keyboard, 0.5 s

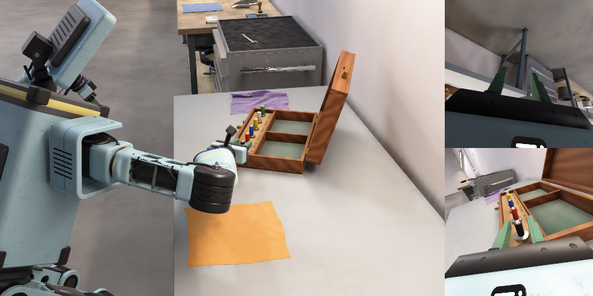R 40 725 1404, 45 17 88, 89 0 -45, 34. L -501 721 1733, 43 87 26, -51 -1 86, 48. Base. Camera 794, -2 47 88, 100 4 0

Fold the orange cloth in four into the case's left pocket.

R> a16 r48 w11 k4 e1 j7 L> d20 r5 w3 e6 j2 x14
